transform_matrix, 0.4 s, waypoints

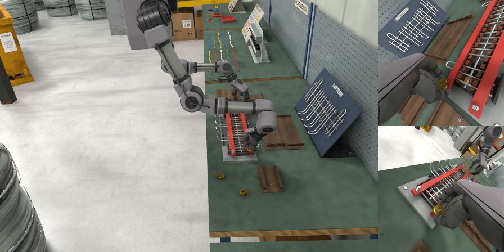R 420 -236 63, 0 -1 -100, -29 96 -1, 23, tips 15 28 124, 22 67 125, 5 66 125, -11 40 64, -27 38 57. L 426 228 62, 0 1 -100, -85 53 0, 24, tips 16 -27 124, 22 -66 125, 5 -65 125, -11 -40 66, -27 -37 59. Base. Camera 213 -1455 955, -5 85 -52, 100 1 -7
right matrix: -0.956 -0.293 -0.002 0.420 -0.293 0.956 -0.010 -0.236 0.005 -0.009 -1.000 0.063; gripper: 0.023; thumb: 0.015 0.028 0.124; index: 0.022 0.067 0.125; middle: 0.005 0.066 0.125; ring: -0.011 0.040 0.064; little: -0.027 0.038 0.057
left matrix: -0.529 -0.849 -0.001 0.426 -0.849 0.529 0.008 0.228 -0.006 0.005 -1.000 0.062; gripper: 0.024; thumb: 0.016 -0.027 0.124; index: 0.022 -0.066 0.125; middle: 0.005 -0.065 0.125; ring: -0.011 -0.040 0.066; little: -0.027 -0.037 0.059
base: 0.000 0.000 0.000

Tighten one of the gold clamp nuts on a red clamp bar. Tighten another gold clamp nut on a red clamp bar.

right matrix: -0.844 0.536 0.000 0.420 0.536 0.844 -0.001 -0.236 -0.001 -0.001 -1.000 0.063; gripper: 0.008; thumb: 0.017 0.041 0.121; index: 0.021 0.061 0.124; middle: 0.005 0.059 0.123; ring: -0.011 0.040 0.059; little: -0.027 0.038 0.055
left matrix: -0.989 -0.149 -0.002 0.426 -0.149 0.989 0.006 0.229 0.001 0.006 -1.000 0.063; gripper: 0.007; thumb: 0.016 -0.041 0.120; index: 0.021 -0.059 0.123; middle: 0.005 -0.058 0.122; ring: -0.011 -0.040 0.061; little: -0.027 -0.037 0.056
